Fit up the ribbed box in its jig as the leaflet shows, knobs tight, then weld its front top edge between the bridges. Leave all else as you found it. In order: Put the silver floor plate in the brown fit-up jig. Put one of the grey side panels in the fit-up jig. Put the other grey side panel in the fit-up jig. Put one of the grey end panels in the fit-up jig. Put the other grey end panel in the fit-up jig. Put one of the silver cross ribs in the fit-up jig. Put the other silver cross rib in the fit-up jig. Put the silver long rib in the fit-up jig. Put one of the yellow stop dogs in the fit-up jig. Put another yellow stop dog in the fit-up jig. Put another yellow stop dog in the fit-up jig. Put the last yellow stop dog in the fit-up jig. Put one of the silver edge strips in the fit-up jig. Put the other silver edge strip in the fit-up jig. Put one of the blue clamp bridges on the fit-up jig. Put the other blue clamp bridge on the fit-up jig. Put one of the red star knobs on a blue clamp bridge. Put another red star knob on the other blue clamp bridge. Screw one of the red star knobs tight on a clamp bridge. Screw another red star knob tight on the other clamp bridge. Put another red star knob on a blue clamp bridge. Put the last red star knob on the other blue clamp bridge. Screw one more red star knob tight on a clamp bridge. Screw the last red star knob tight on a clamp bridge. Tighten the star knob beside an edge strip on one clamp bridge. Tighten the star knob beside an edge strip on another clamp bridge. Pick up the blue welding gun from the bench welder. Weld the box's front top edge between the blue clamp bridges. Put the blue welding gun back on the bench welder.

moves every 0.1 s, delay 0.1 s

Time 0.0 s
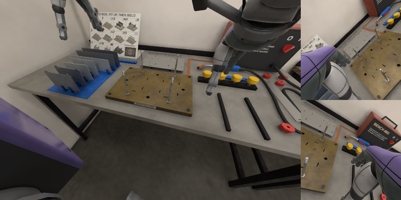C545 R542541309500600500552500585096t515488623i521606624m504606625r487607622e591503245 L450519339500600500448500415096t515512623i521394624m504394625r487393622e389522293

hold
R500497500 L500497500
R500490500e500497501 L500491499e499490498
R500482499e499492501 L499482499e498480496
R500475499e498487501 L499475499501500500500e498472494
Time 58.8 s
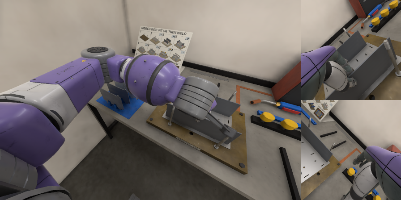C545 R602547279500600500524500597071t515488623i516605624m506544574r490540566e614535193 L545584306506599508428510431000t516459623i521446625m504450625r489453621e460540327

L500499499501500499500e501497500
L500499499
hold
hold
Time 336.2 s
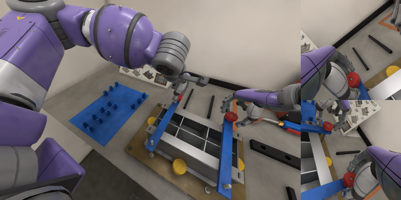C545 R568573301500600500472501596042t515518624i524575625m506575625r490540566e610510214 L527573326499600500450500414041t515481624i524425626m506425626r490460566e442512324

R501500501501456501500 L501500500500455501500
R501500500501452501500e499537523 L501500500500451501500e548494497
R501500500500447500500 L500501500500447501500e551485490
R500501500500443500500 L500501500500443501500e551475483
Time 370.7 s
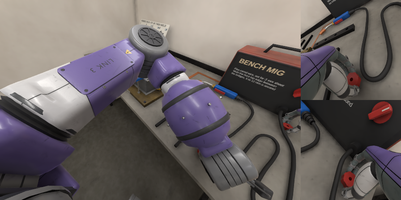C545 R657607311500600500551500586037t515521625i524572626m506573626r490540566e608537229 L550606284500600500453500412028t515475625i525433625m506432626r490459557e495527316

Rt500505500i500494500m500494500
Rt500505500i500494500m500494500
Rt500504499i500497499m500498499
Rt500511497i499495498m500496498r500500498
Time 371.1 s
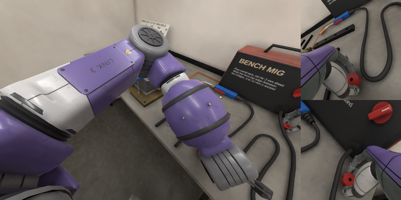C545 R657607311500600500551500586030t515523625i524568626m506568626r490540566e608537229 L550606284500600500453500412028t515475625i525433625m506432626r490458556e495527316

Rt501518495i499493498m500493497r500500497
Rt502519495i499491498m500492497
Rm500491497r500500497
Ri498490498r500500497
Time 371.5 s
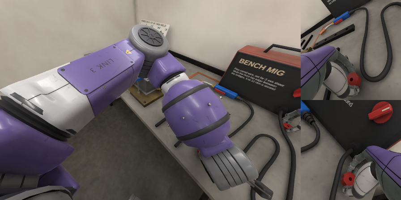C545 R657607311500600500551500586028t515525624i524568626m507568626r490540563e608537229 L550606284500600500453500412028t515475625i525433625m506432626r490458556e495527316

hold
Rr500500497
hold
R494496500500498500500 L498495505500499500500
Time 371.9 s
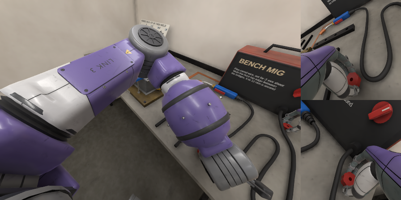C545 R657607311500600500551500586028t515525624i524568626m507568626r490540560e608537229 L550606284500600500453500412028t515475625i525433625m506432626r490458556e495527316

R482489498500494500500r500501498 L494486512
R468481496500490500500 L489475520500498500500
R457475494500486500500 L485468526500497500500
R448471494500483501500i499490497m500490496r500501498 L484463531500497500500
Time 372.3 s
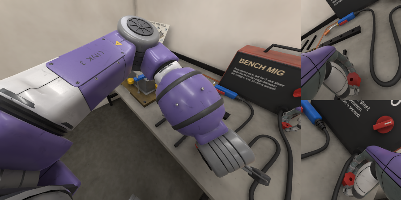C545 R649602309501600499543500590028t514526624i523568626m506569626r490541557e610533223 L547599290500600500455500411028t515475625i525433625m506432626r490458556e490523318

R440468497500482501500t503518496i501488497m500488496e505479475 L482462532500497500500e462471508
R431463499501480502500e503480478 L480460532500496500500e460471506
R496496499500500499500e499500500 L495499497500500499500 B500500500
R492492500502498499500 B500500500
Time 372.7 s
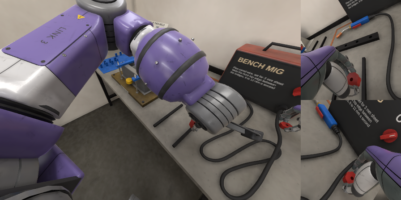C545 R639597304502600495535504594036t518529624i512590626m504571626r490542556e611525214 L540584302500600500459500409028t515475625i525433625m506432626r490458556e472511322

hold
hold
hold
hold
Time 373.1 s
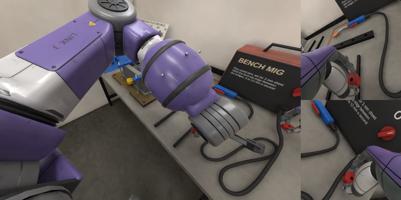C545 R642597304504600494538504592036t518529624i517588627m506571626r490542556e611526215 L542590298500600500457500410028t515475625i525433625m507432626r490458556e477514321

hold
R487492502
R490492503
R493492503
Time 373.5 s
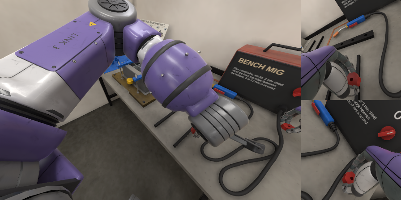C545 R642598304504600494537504593035t518529624i517588627m506571626r490542556e611526215 L542590298500600500457500410028t515475625i525433625m507432626r490458556e477514321

R495493503
R496494503
R498495502
R508501499
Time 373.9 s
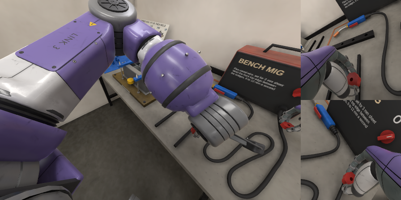C545 R643596306503600496534503594027t517527625i524568626m507570626r490542556e613527216 L543590298501600500457500410028t515475625i525433625m507432626r490458556e479514322

R511503500501498500500
R509502501
R505501501
R503500501
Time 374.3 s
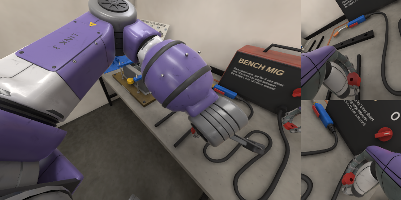C545 R646597305503600497532502595027t517526625i524567626m507569626r490542556e612529216 L542590298500600500457500410028t515475625i525433625m507432626r490458556e478514322

hold
hold
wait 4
R500499499
hold
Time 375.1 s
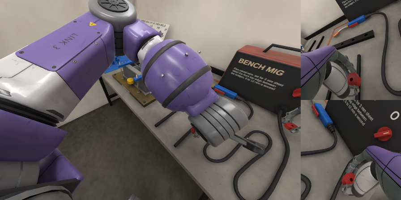C545 R647597306503600497532502595027t517526625i524567626m507569626r490542556e612529217 L543590298500600500457500410028t515475625i525433625m507432626r490458556e478514322

hold
hold
R500494500 L496491508
R500488500 L491481516500498500500
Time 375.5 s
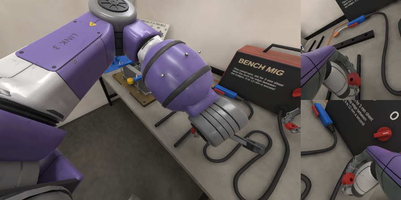C545 R647597305503600497532502595027t517526625i524567626m507569626r490542556e612529217 L542590298500600500457500410028t515475625i525433625m507432626r490458556e478514322

R499481500 L487471524500497500500
R498477500 L485465529500497500500
R496467500500495500500e500485496 L483462532500497501500e460479500
R489458500500490501500 L483461532500497501500e462480497
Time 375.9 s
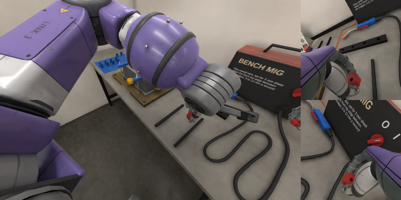C545 R646589305503600497532502595027t517526625i524567626m507569626r490542556e613527215 L537577308501600500461500408028t515475625i525433625m507432626r490458556e467509323

R471463498500486501500 L483461532501497500500t503481495m499510496r500499499e463484496
R455475497500485501500 L483463532501497500500e465489496
R447482497500486501500 L486468527500497500500e474491495
R446484497500486501500 L489476521500497501500
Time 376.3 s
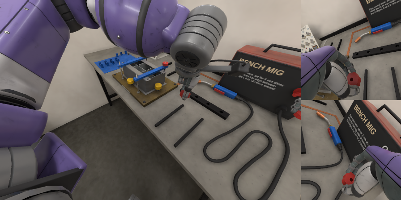C545 R633575305503600498513501599027t517526625i524567626m507569626r490542556e613521210 L530562322500600500465500406027t516475625i524433625m506433625r490457555e451502322

R445485496500485501500 L494486512
R445484497500485502500
R444484497500485502500e499492496
R444484497500485502500e498490502 L500500500
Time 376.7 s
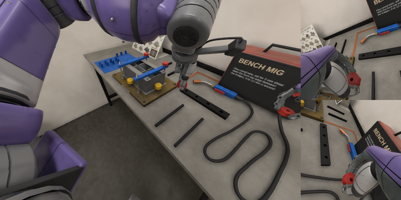C545 R611568303502600499492501600027t517526625i524567626m507569626r490542556e613518206 L528556326500600500467500406027t516475625i524433625m506433625r490457555e446500321

R445485497500486502500e498491503 L500500500
R445485497499486502500e497490507
R444484497500485501500 Lt500481495m500508497
R447485497500486501500
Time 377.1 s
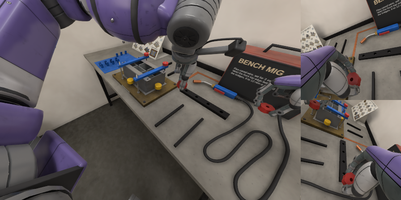C545 R588562302501600499472501596027t517526625i524567626m507569626r490542556e612514207 L528557326499600500467500406027t516475625i524433625m506433625r490457555e446500321

R454486497500488501500
R463489498500490501500
R480494499
R493498500
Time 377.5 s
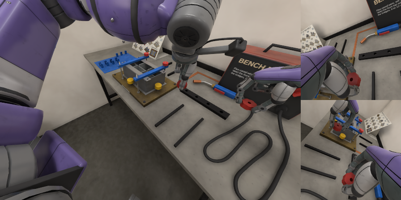C545 R570557301501600500457500590027t517526625i524567626m507569626r490542556e611511211 L528556326499600500467500406027t515475625i524433625m506432625r490457555e446500321

hold
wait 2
B500502499
B500505499
B500507498
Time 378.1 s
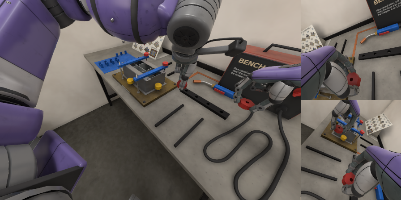C545 R570557301500600500457500590027t517526625i524567626m507569626r490542556e611510212 L528556326499600500467500406027t515475625i524433625m506432625r490457555e446500321

B500509497
B500512496
B500514496
Rt501518494r500501500 B500516495
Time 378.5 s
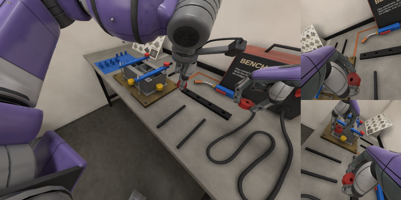C545 R570557301500600500457500590027t517526625i524567626m507569626r490542556e611510212 L528556326499600500467500406027t515475625i524433625m506432625r490457555e446500320

B500518494
B500521493
B500523493
B500524493
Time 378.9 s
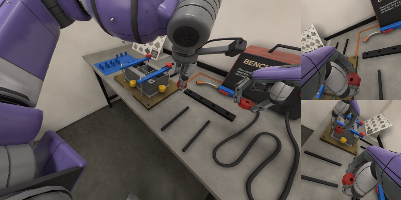C545 R570557301500600500457500590027t517526624i524566626m507569626r490543556e611510212 L528556326499600500467500406027t515475625i524433625m506432625r490457555e447500320

B501526492
B501528491
B501530490
B500532490
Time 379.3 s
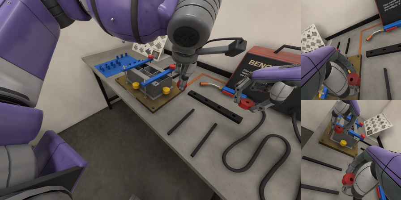C545 R570557301500600500457500590027t517526624i524566626m507569626r490543556e612510212 L528556326499600500467500406027t515475625i524433625m506432625r490457555e447500320

B500533490
B500535489
B501536488
B501537488
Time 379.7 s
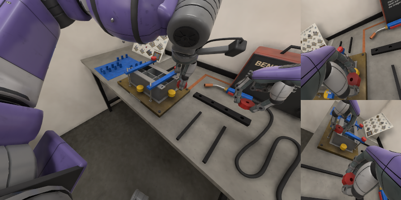C545 R570557301500600500457500590027t517526624i524566626m507569626r490543556e612510212 L528556326499600500467500406027t515475625i524433625m506432625r490457555e447500320

B501539488
B501540487
B501540487
B501541487
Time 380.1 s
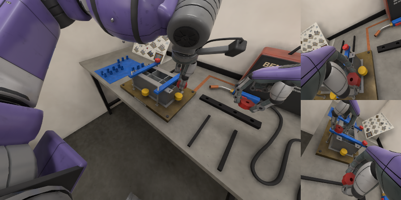C545 R570557301500600500457500590027t517526624i524566626m507569626r490543556e613510211 L528556326500600500467500406027t515475625i524433625m506432625r490457555e448500319

B500542487
B500542487
B501542487
B501543486
